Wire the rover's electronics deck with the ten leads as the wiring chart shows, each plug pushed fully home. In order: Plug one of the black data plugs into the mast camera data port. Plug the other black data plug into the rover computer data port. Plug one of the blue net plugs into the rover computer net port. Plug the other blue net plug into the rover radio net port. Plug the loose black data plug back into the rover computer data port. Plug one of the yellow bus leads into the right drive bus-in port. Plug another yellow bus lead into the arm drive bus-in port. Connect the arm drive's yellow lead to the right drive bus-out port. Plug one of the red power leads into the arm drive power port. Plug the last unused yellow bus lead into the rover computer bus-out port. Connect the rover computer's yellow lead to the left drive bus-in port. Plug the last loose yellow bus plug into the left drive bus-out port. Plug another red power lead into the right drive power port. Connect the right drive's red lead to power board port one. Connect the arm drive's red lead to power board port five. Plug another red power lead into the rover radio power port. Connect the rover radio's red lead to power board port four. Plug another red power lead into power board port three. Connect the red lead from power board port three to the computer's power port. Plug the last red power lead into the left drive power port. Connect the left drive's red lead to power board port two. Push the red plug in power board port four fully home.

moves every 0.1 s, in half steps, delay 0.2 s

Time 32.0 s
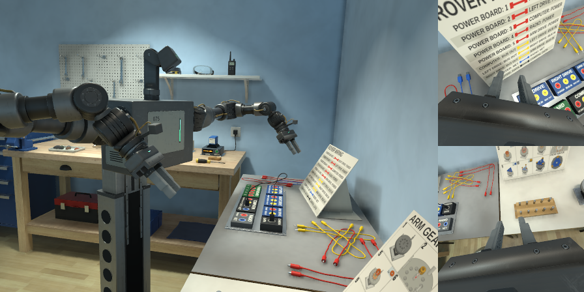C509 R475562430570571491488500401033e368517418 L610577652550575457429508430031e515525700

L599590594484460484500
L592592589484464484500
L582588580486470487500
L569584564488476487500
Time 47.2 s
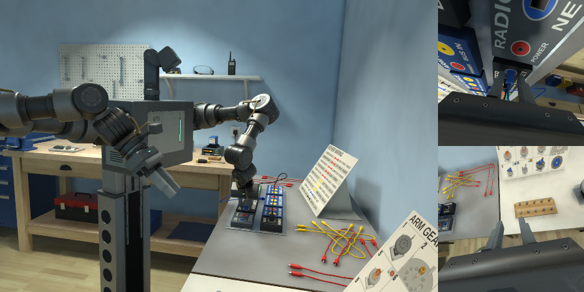C509 R475562430570571491487500401033e368517418 L533619564512582556402500520027e546514559

L489432458e458428481
L495442473499502502500e463436489
L500446489
L501432504495506507500
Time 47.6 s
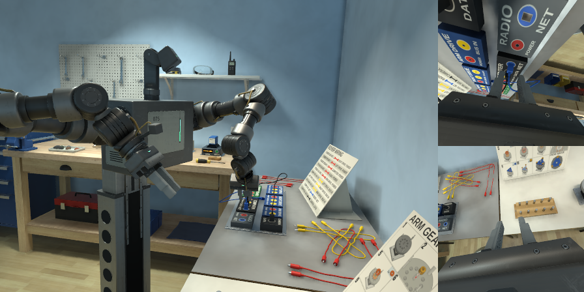C509 R475562429570571491487500401033e368517418 L531607556512582556402500520027e540504556

L505408517489508513500
L513400541477518524500
L524410570467528533500
L538436602457538538500
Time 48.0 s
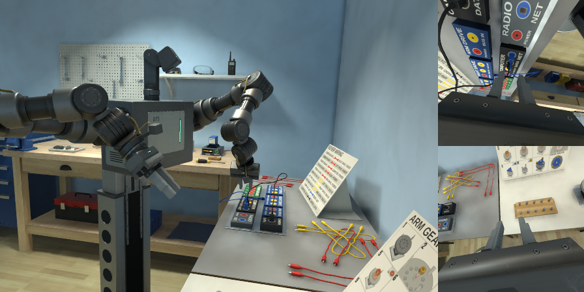C509 R475562429570571491488500401033e368517418 L531593556510584553403497524027e538491562

L547466620453542539500
L551496628447546537500
L547518627446546534500
L538546615445546530500
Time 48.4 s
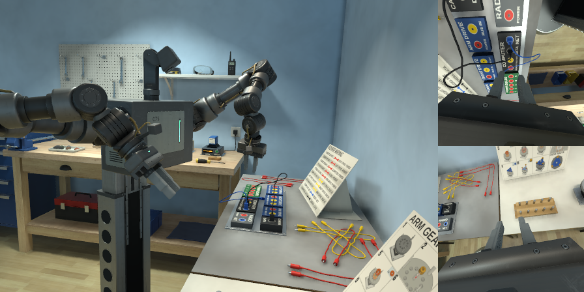C509 R475562430570571491488500401033e368517418 L538580575497597524415485551027e551480617

L527570598447544524500e481650735
L515594567459534515500e484656660
L505606534474520508500e495636587
L499598510489510502500e507598530
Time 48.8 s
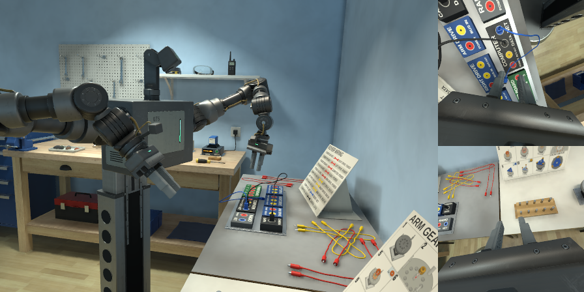C509 R475562430570571491488500401033e368517418 L545587594483598495434492575027e551498655

L500580500496504501500
L500550500498502499500
L499526502
L499508502
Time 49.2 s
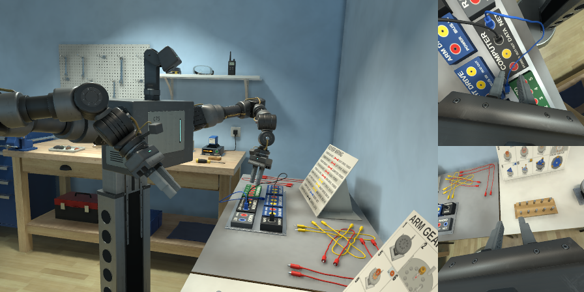C509 R475562429570571491487500401033e368517418 L545607598478596485442500582027e551520666

hold
hold
hold
hold
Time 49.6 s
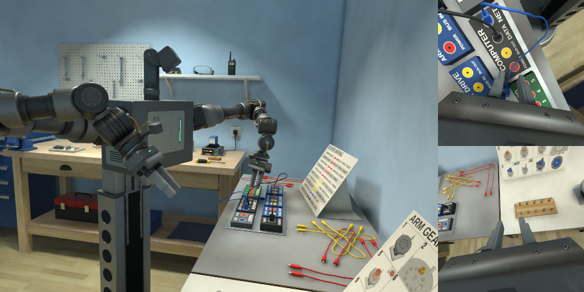C509 R475562430570571491488500401033e368517418 L545609599478596484442500582027e551520666

L505506504500498500500
L509512505501496498500
L511524506501494498500
L509532505501494498500
